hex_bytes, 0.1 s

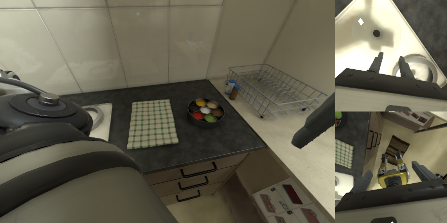R 204 124 46, 0 100 0, 70 0 -72, 110. L -587 408 413, -23 95 20, 63 -1 77, 44. Base. Head 46 43. Camera 1363, 0 68 73, 100 0 0

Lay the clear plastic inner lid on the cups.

80080080080080080000089C75B84481481C7B49AB800800800800800
